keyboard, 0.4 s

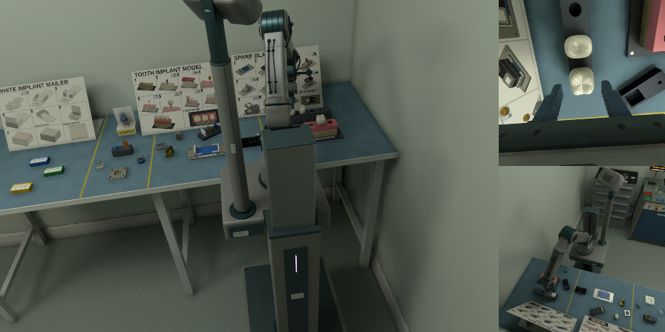R 98 924 1567, 1 100 0, 11 0 -99, 54. Base. Camera 1032, -6 63 77, 100 10 0

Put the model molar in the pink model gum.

> f16 q1
